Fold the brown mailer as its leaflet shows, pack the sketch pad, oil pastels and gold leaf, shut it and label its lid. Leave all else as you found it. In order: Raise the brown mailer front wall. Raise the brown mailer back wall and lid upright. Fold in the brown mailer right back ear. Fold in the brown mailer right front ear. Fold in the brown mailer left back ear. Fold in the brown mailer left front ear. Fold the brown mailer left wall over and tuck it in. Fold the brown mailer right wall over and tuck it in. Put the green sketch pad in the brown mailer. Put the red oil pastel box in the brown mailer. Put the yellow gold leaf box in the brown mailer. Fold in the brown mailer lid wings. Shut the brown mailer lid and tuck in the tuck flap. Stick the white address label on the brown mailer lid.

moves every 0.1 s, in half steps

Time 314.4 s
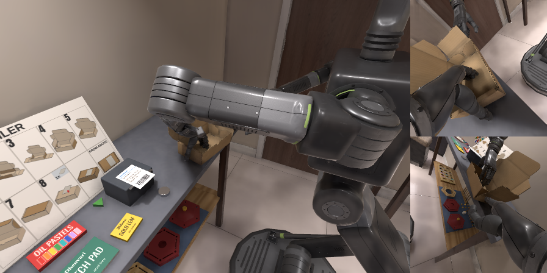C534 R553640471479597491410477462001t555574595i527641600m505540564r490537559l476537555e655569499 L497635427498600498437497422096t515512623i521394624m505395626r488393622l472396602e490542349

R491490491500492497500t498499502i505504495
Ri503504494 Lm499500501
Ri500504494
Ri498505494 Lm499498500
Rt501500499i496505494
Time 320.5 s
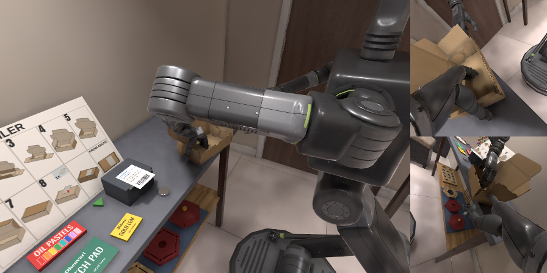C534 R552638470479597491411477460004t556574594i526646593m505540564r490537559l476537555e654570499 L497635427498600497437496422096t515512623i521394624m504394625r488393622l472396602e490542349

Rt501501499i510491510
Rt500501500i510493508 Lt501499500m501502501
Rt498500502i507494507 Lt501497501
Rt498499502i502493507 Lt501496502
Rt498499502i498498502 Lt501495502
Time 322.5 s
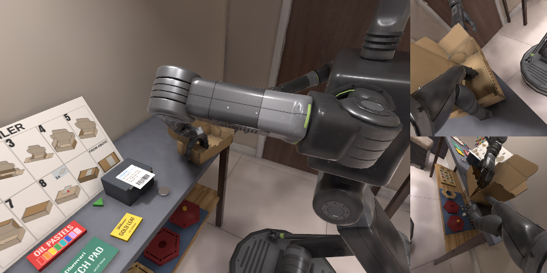C534 R551638471478597490411476461002t556575594i530643598m505540564r490537559l476537555e654570500 L497635426498600497437496423096t516508623i521394624m505394625r488393622l472396602e490542349

R508510494503498498500t498499502i501503496 Lm499501501
R515518494502500499500i498502497
R524526492501504502500i496500499
R530532493499506506500i495498502
R534538493499506508500t501500499i497492510 Lm498501501
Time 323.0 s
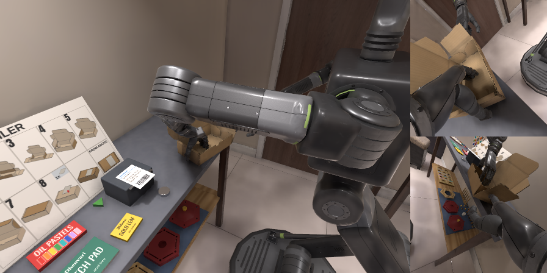C534 R555642470474596489411472465006t554574596i521649589m505540564r490537559l476537555e656568499 L497635426498600497437496423096t516508623i521394624m504394625r488393622l472396602e490542349

R534542493499504508500i504491511
R537536493499500506500t501500499i510490512
R533518501499498506500t501500499i506497504
R536504501497494507500i501502498
R537500500497492507500t501500499i499504496e547514466
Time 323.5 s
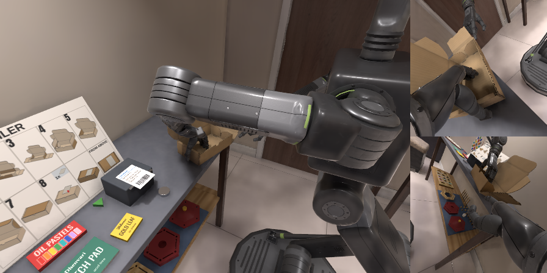C534 R563648469468594487413466465002t556574594i528641599m505540564r490537559l476537555e663570495 L497635426498600497437497423096t516508623i521394624m504394625r488393622l472396602e490542349

R533498498497492507500
R524498500499494506500t501501499
R514498499500496503500i499500500
hold
Rt498499502 Lm499500500
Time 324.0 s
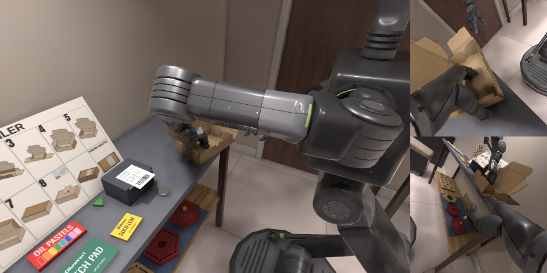C534 R568648469466593485415463462002t557575593i527643597m505540564r490537559l476537555e670572489 L497635426498600497437496423096t516508623i521394624m504394626r488393622l472396602e490542349

hold
hold
Rt499500501
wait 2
Lt500500501
Rt501500499
hold
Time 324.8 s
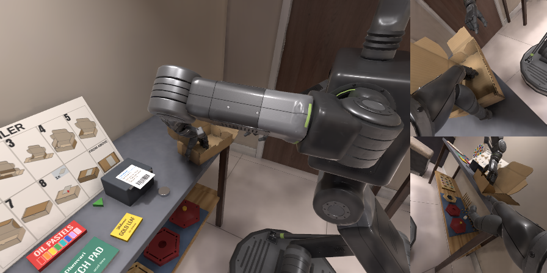C534 R568648469466593485415463462003t555574596i527643597m505540564r490537559l476537555e670572490 L497635426498600497437496423096t515510623i521394624m504394625r488393622l472396602e490542349

Rt501500499 Lt500498500
Rt501500499
Rt501500499
Lt500498501
Rt501500499
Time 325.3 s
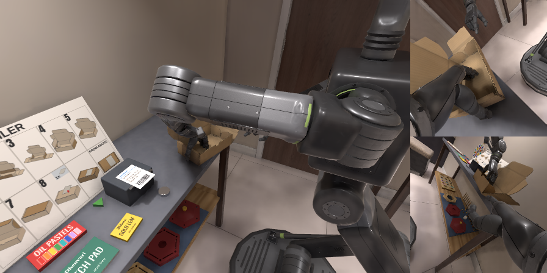C534 R568648469466593485415463462002t556574594i527643597m505540564r490537559l476537555e670572490 L497635426498600497437496423096t515508623i521394624m504393625r488393622l472396602e490542349

hold
Rt501501499
Rt499500500 Lt500499500m500501501
Rt498500502
hold
Rt498499502
hold
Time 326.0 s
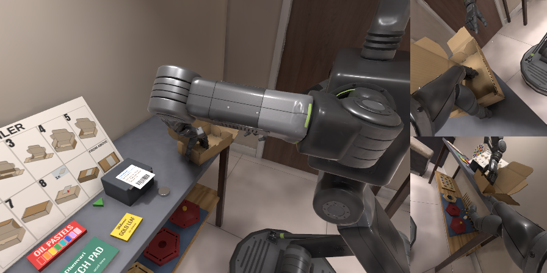C534 R568648469466593485415463462003t554574596i527643597m505540564r490537559l476537555e670572490 L497635426498600497437496422096t515508623i521394624m504393625r488393622l472396602e490542349

hold
Lm499502501
hold
Rt501500499
hold
Rt501501499
Rt501501499
hold
Rt501500499
Rt501500499
Rt501500499
Rt501500499
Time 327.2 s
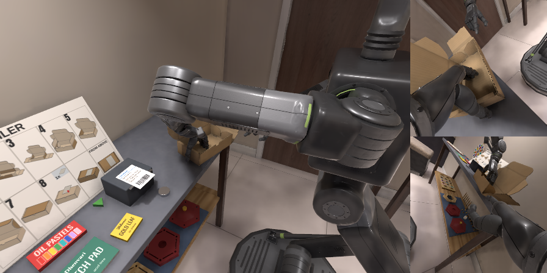C534 R568648469466593485415463462002t557574593i527643597m505540564r490537559l476537555e670572490 L497635426498600497437497423096t515508623i521394624m504393625r488393622l472396602e490542349

Rt500500501
Rt498500502
hold
Rt498499502 Lm500503501
Lt501500500
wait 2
Rt500500499
Rt501500499 Lm499503501
hold
Rt501501499 Lt499500500
hold
Rt501501499
Rt501500499
Rt501500499
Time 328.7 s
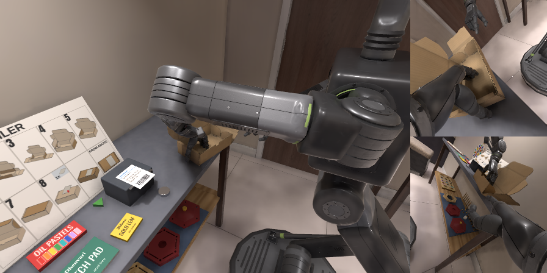C534 R568648469466593485415463462002t556574594i527643597m505540564r490537559l476537555e670572490 L497635426498600497437497423096t515508623i521394624m504393625r488393622l472396602e490542349

R498498501501498502500t505510494m500499521r500498520l499499517
R496490505500492503500t504525484m500528556r497525555l492523546
R493478510498486504500t498527481m499586552r493581553l485571539
R490464517495478506500t495518486m499606515r493602517l483585507
R488456521494474509500t494507495l490557484
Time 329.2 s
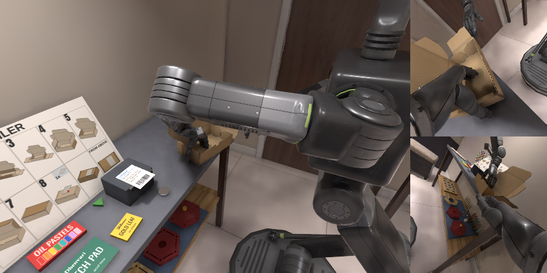C534 R567644470465592481420460456014t559602575i527643597m504619625r484611619l462601601e669573489 L497635426498600497437497422096t515508623i521394624m504393625r488393622l472396602e490542349

R489450525493470510500t496502499l499517489e485508511
R486450525494470509500t497501501m500510491r499510491l500505495
R476456528494472509500t499500501m500508492r499507493
R464460529493478510500 Lt501500500m500503501
R454466528491482509500t500500499r500503497
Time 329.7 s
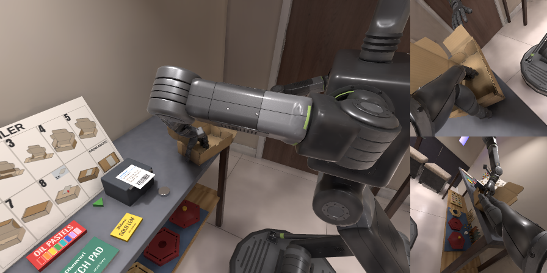C534 R562634476463587468435451442029t555604575i527643597m504652603r482644598l460622586e664577492 L497635426498600498437497423096t515508623i521394624m504394625r488393622l472396602e490542349

R451470528491484509500t500500499m500502498
R449476525492486506500
R451484521494492505500
R457488516497496502500m500499501
R469492512e469512505 Lt500499500
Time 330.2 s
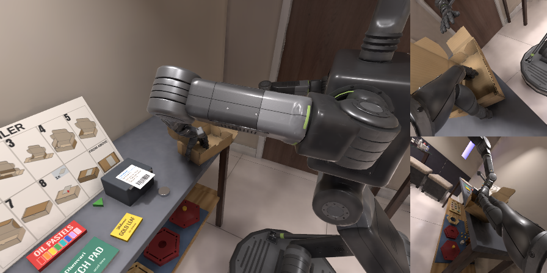C534 R551629482463583459443445439030t555604574i527643597m504654601r482645597l460622586e651588493 L497635427498600498437497423096t516509623i521394624m504394625r488393622l472396602e490542349

R483494507 Lt499499500
hold
Lt499499501
hold
hold
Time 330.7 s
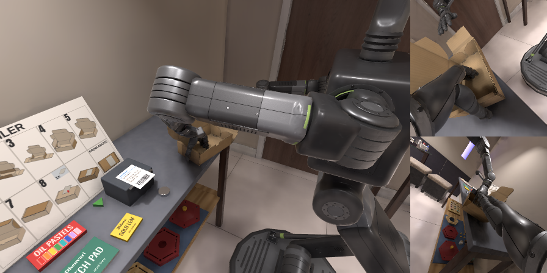C534 R549628483463583459444445439029t555604574i527643597m504653602r482645597l460622586e649588494 L497635426498600497437497422096t515509623i521394624m504394625r488393622l472396602e490542349

Lt500499500
hold
R496496495
R494494492 Lt500499500
R489490485
R485490483
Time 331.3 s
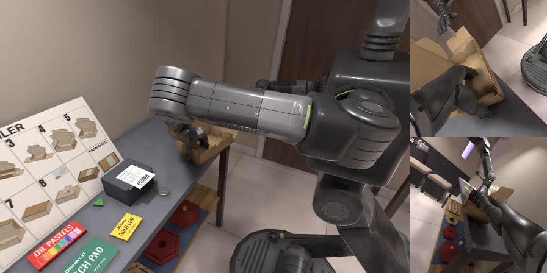C534 R548627481463583459443445439029t555604574i527643597m504653602r482645597l460622586e649588494 L497635427498600498437497422096t515508623i521394624m504394625r488393622l472396602e490542349

R483488480
R480486480498500501500
R480482480
R482482481
R484480482
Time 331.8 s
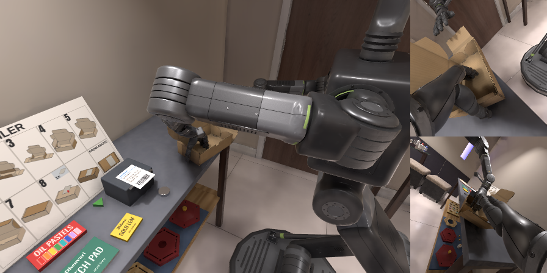C534 R544624477462583459444444439029t555604574i527643597m504653602r482645597l460622586e646589494 L497635427498600498437497422096t515508623i521394624m504394625r488393622l472396602e490542349

R486482481
R487482482 Lm499503501
R486482481
R484482482
R482484481
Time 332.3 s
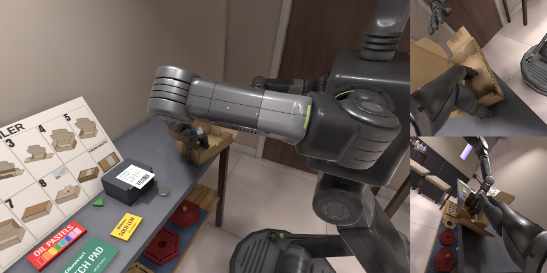C534 R541621474462583459444444439029t555604574i527643597m504653602r482645597l460622586e645589495 L497635426498600498437497423096t515508623i521394624m504394625r488393622l472396602e490542349

R480486480 Lt501500500
R480486480
R482486479e488498504
R482486479
R482488479
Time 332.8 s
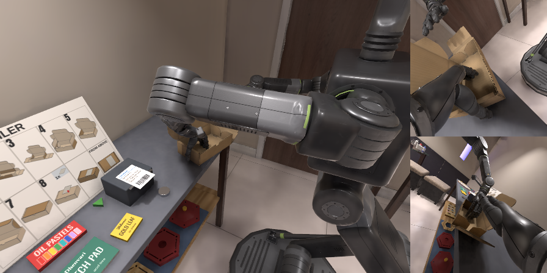C534 R536617469462583459444444439029t555604574i527643597m504653602r482645597l460622586e641590495 L497635426498600497437497423096t516508623i521394624m504394625r488393622l472396602e490542349

R481488477 Lt500499500
R480488475
R480488475
R480490475 Lt499500500
R481494477
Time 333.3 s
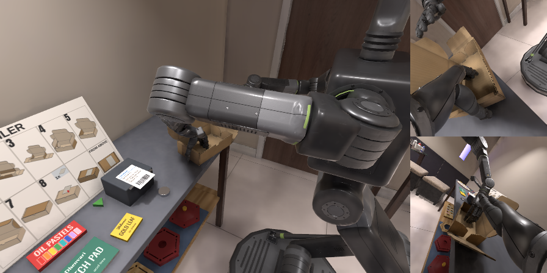C534 R531615463462583459444444439029t555604574i527643597m504653602r482645597l460622586e637591495 L497635426498600497437497423096t516509623i521394624m504394625r488393622l472396602e490542349

R481498477
R482500479
R482504479
R483508480
R483510480
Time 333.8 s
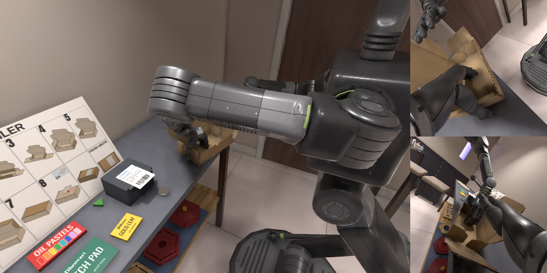C534 R527617459462583459444444439029t555604574i527643597m504653602r482645597l460622586e633594494 L497635426498600497437497423096t515509623i521394624m504394625r488393622l472396602e490542349

R484514482
R485518483 Lt500499500m500503501
R488520487
R491520487505500496500
R492518489511500492500
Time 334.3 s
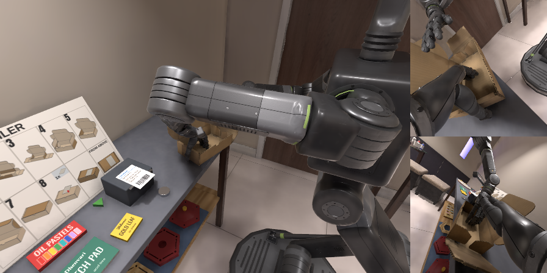C534 R524621456463583459443445439029t555604574i527643597m504653602r482645597l460622586e630597493 L497635427498600497437497423096t515508623i521394624m504394625r488393622l472396602e490542349

R494514492515500487500
R495510494513500488500e485480516
R498506497510502490500
R499502498
hold
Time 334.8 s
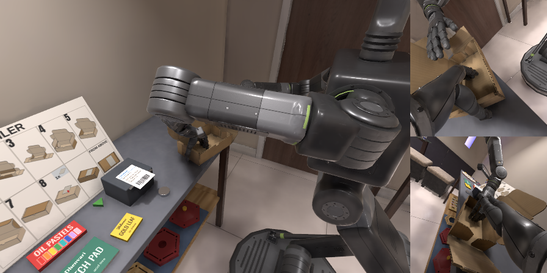C534 R523624455470590467439455435029t555604574i527643597m504653602r482645597l460622586e627594495 L497635427498600497437497422096t515509623i521394624m504394625r488393622l472396602e490542349

hold
hold
Lm499503501
R500498497
R502498496
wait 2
Lt501499500
R499498498500498500500
Lm499502501
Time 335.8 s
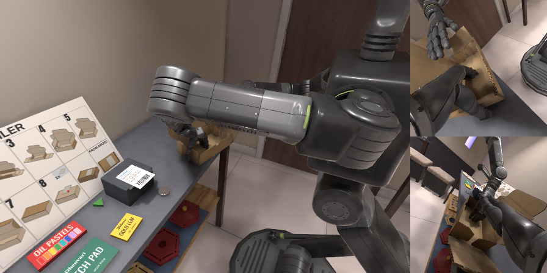C534 R524624455470589467439455435029t555604574i527643597m504653602r482645597l460622586e627594495 L497635427498600497437497423096t516508623i521394624m504394625r488393622l472396602e490542349

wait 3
Lt500500501
hold
hold
Lt499499500
Lm499503501
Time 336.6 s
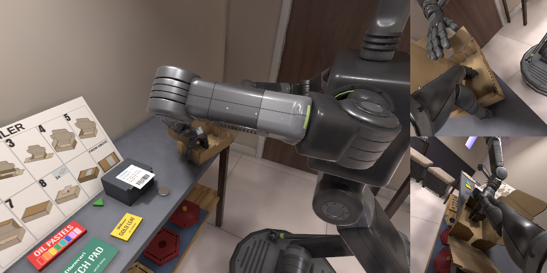C534 R523624455470589467439455434029t555604574i527643597m504653602r482645597l460622586e627594495 L497635426498600497437497423096t516509623i521394624m504393625r488393622l472396602e490542349

hold
hold
Lt500499500
hold
hold
hold
hold
hold
hold
hold
hold
hold
hold
hold
Lm500503501
hold
hold
Lt501500500
hold
hold
Lm499503501
hold
Lt500499500
hold
Lt499499500
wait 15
Lm499502501
hold
hold
hold
hold
Lt500500501
hold
hold
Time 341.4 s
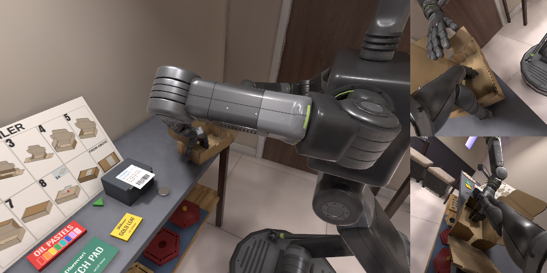C534 R523624455470589467439455434029t555604574i527643597m504653602r482645597l460622586e627594495 L497635426498600497437497423096t515509623i521394624m504393625r488393622l472396602e490542349

hold
R503498500 Lt501499500
R515496511500500503500 Lt501499500
R530494525496500505500
R551492542495500506500
R564490555492500506500 Lm500503501
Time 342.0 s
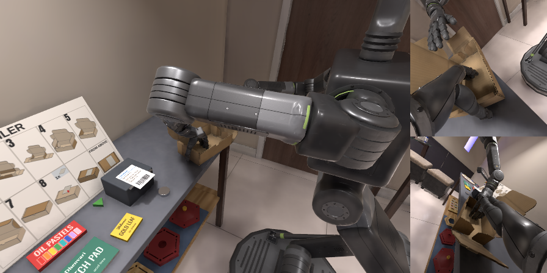C534 R530623461467588465441452435029t555604574i527643597m504653602r482645597l460622586e633592496 L497635426498600498437497423096t516509623i521394624m504393625r488393622l472396602e490542349

R571492564490500507500
R569496568492500506500 Lt500499500
R569506571494500505500
R569512571497500502500e549470499 Lt499499500
R566514571497500502500
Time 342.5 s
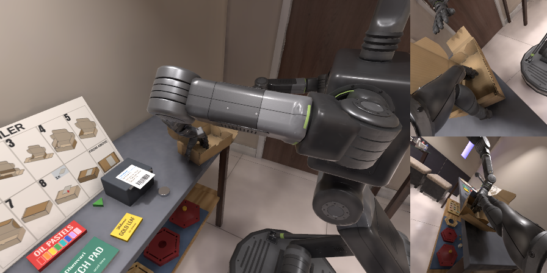C534 R546623477463584460443446439029t555604574i527643597m504653602r482645597l460622586e648586495 L497635427498600498437497422096t516508623i521394624m504394625r488393622l472396602e490542349

R562512569 Lm499503501
R551512557498500501500
R539510543
R522506524
hold
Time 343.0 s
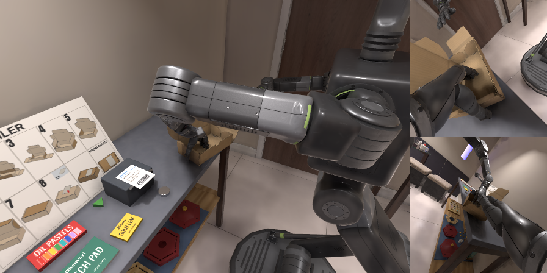C534 R556626488462583459444444439029t555604574i527643597m504653602r482645597l460622586e653583495 L497635427498600498437497423096t515509623i521394624m504394625r488393622l472396602e490542349

hold
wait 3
Lt501499500
Rt513491506i499495506m500497503r500499501
Rt523465523i497486514m500488511r501493507l501499501
Rt511435540i496472522m500474518r503484514l503496505
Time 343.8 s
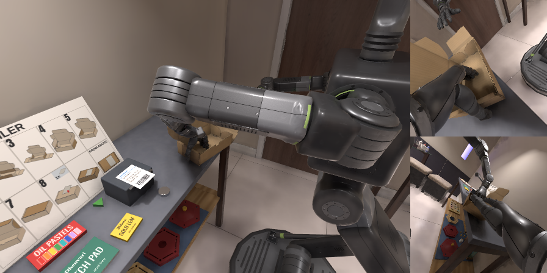C534 R556626488462583459443444439042t575582589i524633608m504645610r483640602l461622586e653583495 L497635426498600497437497423096t516508623i521394624m504394625r488393622l472396602e490542349

Rt473415543i496471519m500463518r504478517l507490510
Rt445421527m500471511r503477514l510483515
Rt452454510i499489505m500483505r502483508
Rt475475498m500492501r501486506l504493505
Rt488489497r501492503l501498502
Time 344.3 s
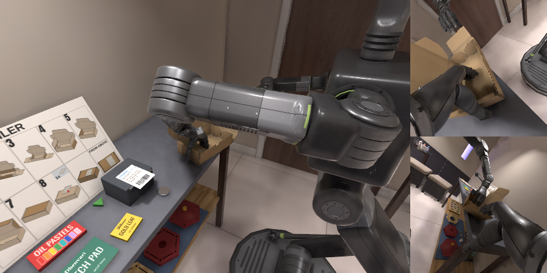C534 R556626488462583459443444439096t521491624i521606624m504607626r487610621l471603603e653583495 L497635426498600497437497423096t516508623i521394624m504394625r488393622l472396602e490542349

Rt493494498
hold
R498498497t498504501i500496501m500495500r500495500l501497502 Lm500502500
R495500494t499510501i500491501m500490500r500490500l501492504 Lt499500500
R490500490t500511501i500488501m500488500r500488500l501492504
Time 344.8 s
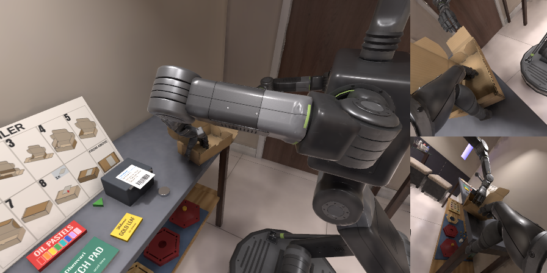C534 R555626488462583459443444439088t515496625i521598626m504599625r488599621l472598605e653583495 L497635427498600497437496422096t516508623i521394624m504394625r488393622l472396602e490542349

R487502485t500512500i500488500m500488500r500488500l500493503
R484502485t500511500i500489500m500488500r500488500l500494503 Lm500503501
R483502483t500512500i500489500m500488500r500488500l500492502e490506500
R483502483t500512500i500489500m500488500r500488500l500488502
R483504483t500501500i500498500m500497500r500494500 Lt500499501m500503502
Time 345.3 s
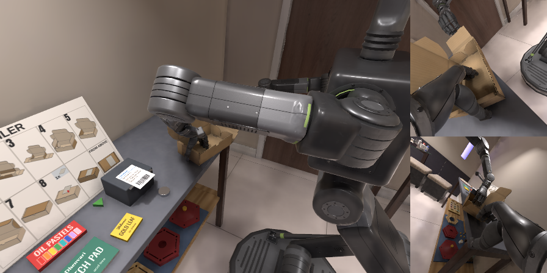C534 R552627484462583459443445439051t515513625i521579626m504580625r488580621l472584609e651585495 L497635427498600497437496422096t515509622i521394624m504393625r488393622l472396602e490542349

R484504485t501511499i500494499m500497499r500495500l500492500
R487502489t500501500i500496500m500496500l500498500
R491500491t500503500r500497500l500497500 Lt501499500
Rt500508499i500495500m500498500 Lm499503501
Rt499500500i500499500l501500500
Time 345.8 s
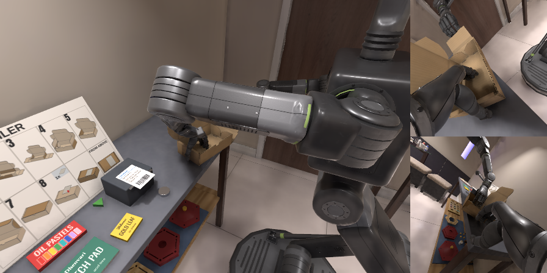C534 R549628482462583459443445439039t515521624i521574625m504576625r488576622l472578609e649587494 L497635427498600498437497422096t516508623i521394624m504394625r488393622l472396602e490542349

Rt500499500l501500500
Ri500502500
Rm500499500l500499500
hold
hold
hold
hold
Lt500499500
hold
hold
hold
Lt499500500
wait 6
Lm499503500
hold
Lt501500500
hold
hold
hold
Lm500503501
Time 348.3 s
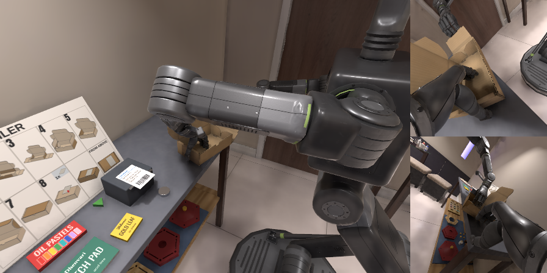C534 R549628483462583459443444439042t515518624i521575625m504575625r488576622l473578609e649587494 L497635427498600497437496423096t516509622i521394624m504394625r488393622l472396602e490542349

Lm500503502
hold
R499498498
R495496494
R490494490
R487490485
R483488483 Lt500499500m499502501
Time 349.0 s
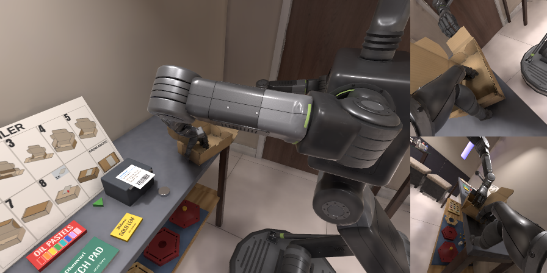C534 R548627481462583459443444439042t515518624i521575625m504575625r488576622l473578609e649587494 L497635427498600498437497422096t516509622i521394624m504394626r488393622l472396602e490542349

R482486479
R482484479
R484486477m499501501 Lt499500500
R482488479m499502501
R482488479
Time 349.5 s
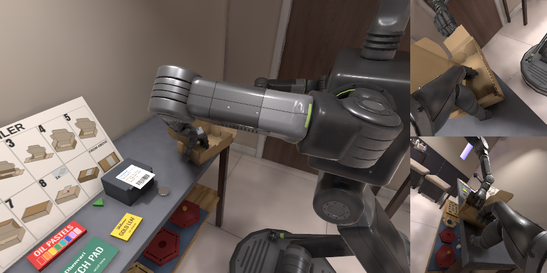C534 R544623477461583459444444439042t515518624i521575625m504575625r488576622l473578609e647588495 L497635427498600497437496423096t515508622i521394624m504394626r488393622l472396602e490542349

R480490480m500502501
R479490478
R480486480e489496508 Lm500502500
R483482480
R482482479500500500500 Lt500502501
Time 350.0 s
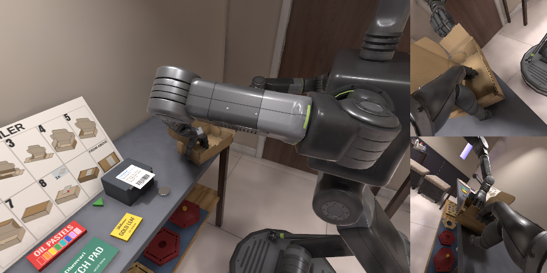C534 R540620472462583459443444439042t515518624i521575625m504576626r488576622l473578609e645588496 L497635427498600497437497422096t515509622i521394624m504394625r488393622l472396602e490542349

R482484479
R481484477
R482486479 Lt501498500
R481486477 Lt501497500
R481488477m499507501 Lt501496501m500501501
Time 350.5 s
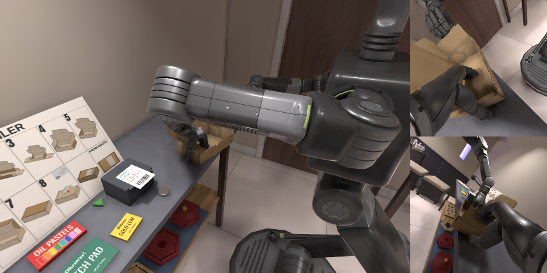C534 R535617468462583459443444439042t515518624i521575625m504575626r488576622l473578609e641589496 L497635426498600497437496422096t516510623i521394624m504394625r488393622l472396602e490542349

R482488479 Lt501497501
R482490479
R481490477 Lt500498500
R481492477m501501500 Lt500499500
R481494477 Lm499501501
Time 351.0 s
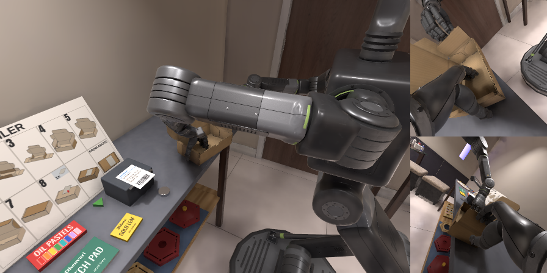C534 R531615463462583459443444439043t515518624i521575625m504576626r488576622l473578609e638590496 L497635426498600497437497422096t516508623i521394624m504394625r488393622l472396602e490542349

R481498477 Lt500499500
R482502479
R482506479m500501500
R482510479m500501500
R482516479 Lm500500501
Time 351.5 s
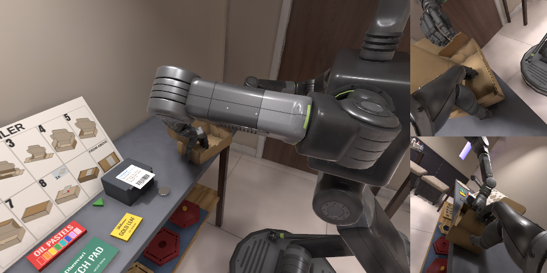C534 R527616458462583459444444439042t515518624i521574625m504577625r488576622l473578609e633593495 L497635426498600498437497422096t516508623i521394624m504394625r488393622l472396602e490542349

R484518482m500499500
R487522482
R489522485502500499500i500501500e488506497
R490522490508500494500 Lt499499501
R491520491513500488500
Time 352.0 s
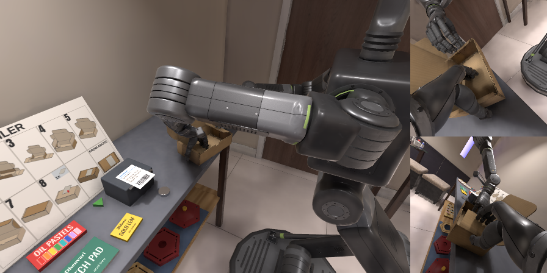C534 R524622455464585461443447438043t515518624i521576625m504576625r488576622l473578609e630595494 L497635426498600498437497422096t515508623i521394624m504394625r488393622l472396602e490542349

R494516495515500487500
R496512495512500489500 Lt500499500
R499506498508500494500 Lm499500501
Rm500498500
hold
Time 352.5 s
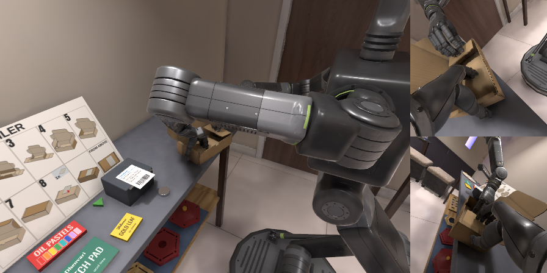C534 R523624455469589467440455434043t515518624i521576625m504577625r488576622l473578609e627593495 L497635426498600498437497422096t515508623i521394624m504394626r488393622l472396602e490542349

hold
hold
Rm499497500 Lt501500500
hold
hold
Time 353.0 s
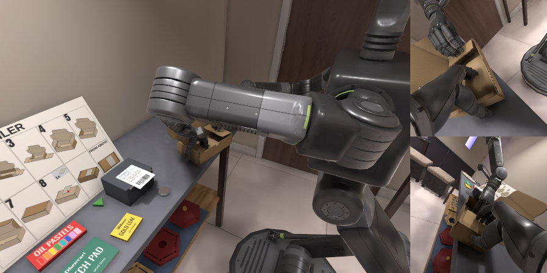C534 R523624455469589467440455434043t515518624i521576625m503576626r488576622l473578609e627593496 L497635426498600498437497422096t516508623i521394624m504394626r488393622l472396602e490542349

Lm500499500
hold
hold
Rm501498499
hold
Rm501498499
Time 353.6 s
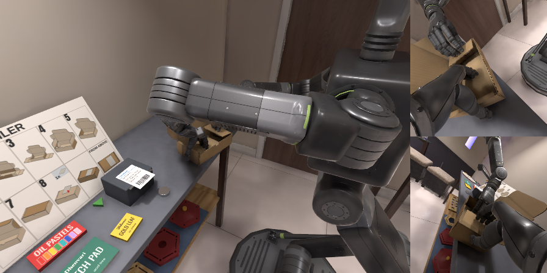C534 R523624455469589467440455434042t515518624i521576625m504575625r488576622l473578609e627593496 L497635426498600498437497422096t516508623i521394624m504394625r488393622l472396602e490542349

Lm499500500
Rm500498500 Lt500499500
hold
hold
Rm500499500
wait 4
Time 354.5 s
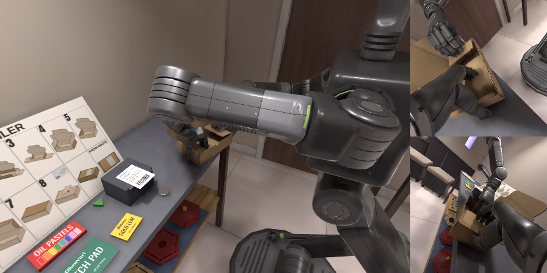C534 R523624455469589467440455434042t515518624i521576625m504575625r488576622l473578609e627593496 L497635426498600497437496422096t516508623i521394624m504394625r488393622l472396602e490542349

hold
hold
Rm500500501 Lm500499501
Lt499499501
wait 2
Lt500499500
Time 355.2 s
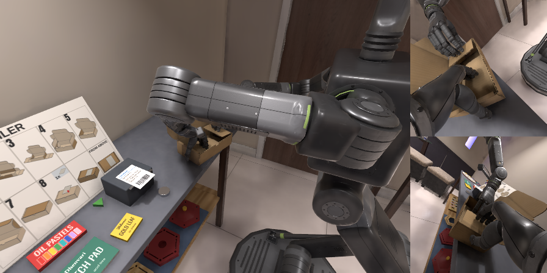C534 R523624455469589467440455434042t515518624i521576625m504575626r488576622l473578609e627593496 L497635426498600497437497422096t515508624i521394624m504393625r488393622l472396602e490542349

hold
Rm500499499
hold
hold
Lm499500500
hold
Lt501500500
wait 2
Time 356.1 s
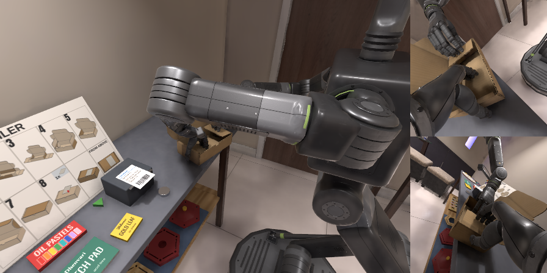C534 R523624455469589467440455434043t515518624i521576625m504575625r488576622l473578609e627593496 L497635426498600497437497422096t516508623i521394624m504394625r488393622l472396602e490542349

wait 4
Rm500499501
hold
R499502496502500496500 Lm500500501
R498506494504500495500
R495510494507500493500
